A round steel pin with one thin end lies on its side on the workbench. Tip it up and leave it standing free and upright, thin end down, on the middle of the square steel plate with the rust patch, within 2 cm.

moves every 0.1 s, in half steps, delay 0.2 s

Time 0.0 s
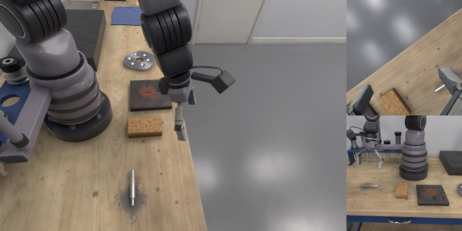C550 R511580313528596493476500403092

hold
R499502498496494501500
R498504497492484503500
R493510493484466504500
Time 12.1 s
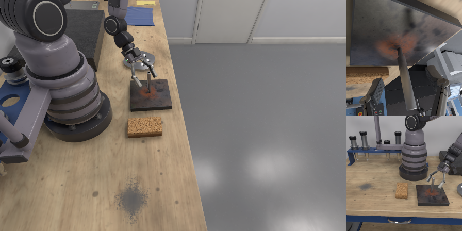C550 R481612382552571453567500574064

R495446513499500498500
R496428518
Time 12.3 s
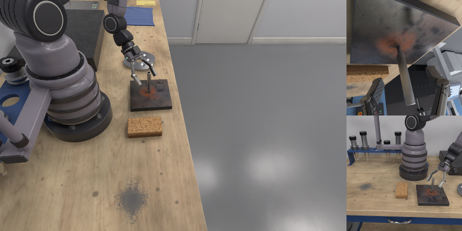C550 R481610382552571453567500574064

R493420517499498498500
R490420514
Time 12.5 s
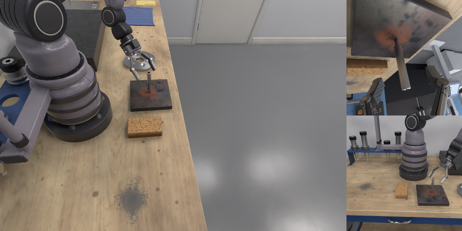C550 R480604384553571453567499574064

R489422513500500500500
R489432508
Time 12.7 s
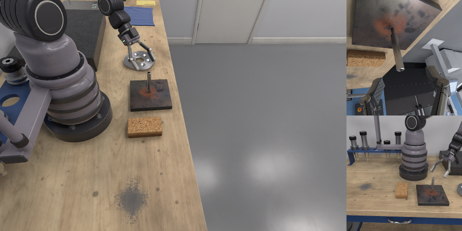C550 R480595386553571453566499575064

R489452505500502503500
R494474502
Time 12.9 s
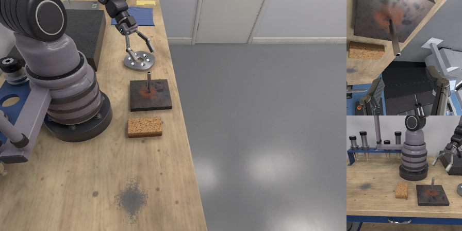C550 R478587387553571454566499575064

R498488501
hold
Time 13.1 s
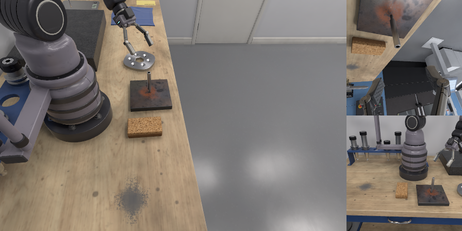C550 R477583387552571453567500574064

R500500500
hold
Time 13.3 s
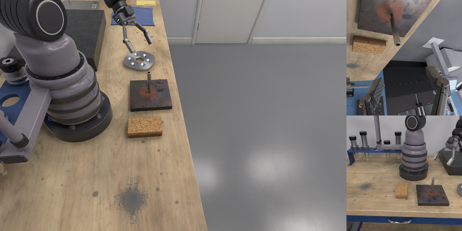C550 R477582387552571453567500574064

hold
hold
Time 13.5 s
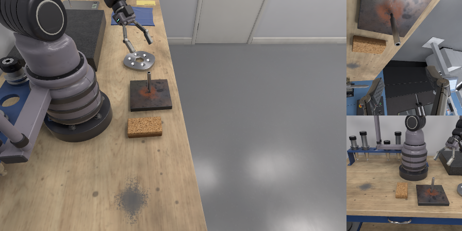C550 R477582387552571453567500574064

hold
hold
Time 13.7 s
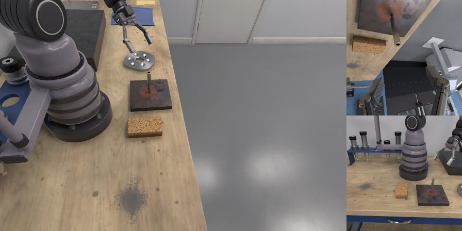C550 R477582387552571453567500574064

hold
hold
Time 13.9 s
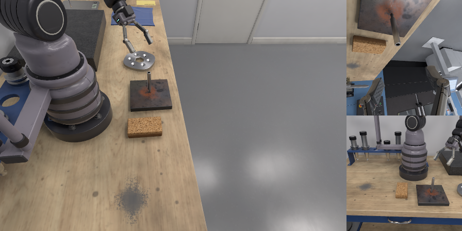C550 R477582387552571453567500574064

hold
hold
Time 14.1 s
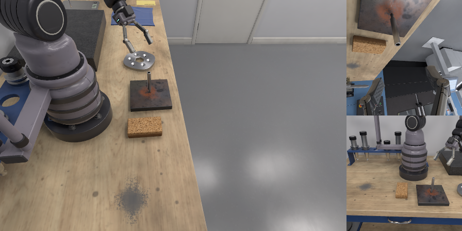C550 R477582387552571453567500574064

done
